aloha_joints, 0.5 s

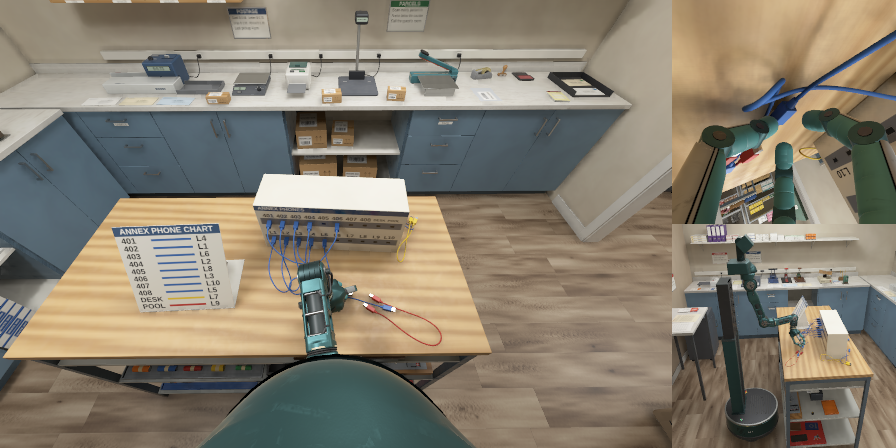R joints -9 9 89 -12 -107 31, 490 -29 33, 50 -43 -75, 77 -17 61, 27, tips 0 -16 154, 25 14 153, -18 10 153. Torso joints 842. Base. Head 0 50. Camera 107 0 833, 64 0 -77, 0 -100 0
[-0.166, 0.165, 1.554, -0.210, -1.869, 0.538, 0.18, 0.000, -0.016, 0.154, 0.025, 0.014, 0.153, -0.018, 0.010, 0.153, 0.842, 0.000, 0.000, 0.000, 0.000, 0.872]

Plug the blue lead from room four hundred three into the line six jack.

[-0.136, 0.199, 1.483, -0.206, -1.807, 0.487, 0.18, 0.000, -0.016, 0.153, 0.024, 0.014, 0.153, -0.017, 0.010, 0.153, 0.842, 0.000, 0.000, 0.000, 0.001, 0.872]
